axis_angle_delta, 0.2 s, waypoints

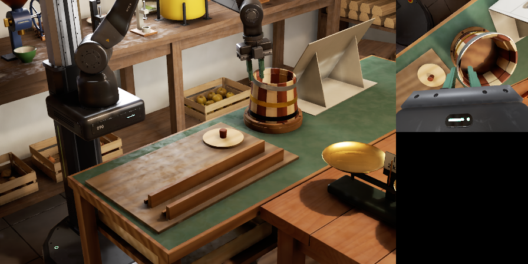R 485 380 185, 4 7 -100, 43 90 8, 28. Base. Camera 1838 -975 936, -70 56 -45, 64 77 -4

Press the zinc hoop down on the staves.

position: 0.1 0.2 -0.6; rotation: 0.89 -0.45 0.06 0.4; gripper: 2.6
base: 0.0 0.0 0.0
